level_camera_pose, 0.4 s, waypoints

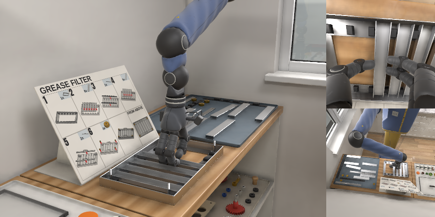R 32 469 1044, -1 100 0, -47 0 -89, 26, tips 0 -25 159, 15 24 160, -15 24 160. Base. Camera 488, 0 28 96, 100 1 0
R508617511499600500453500411026t500500500i500500500m500500500 B500500500

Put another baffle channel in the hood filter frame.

R508618511499600500454500411011t500514493i500490495m500489495
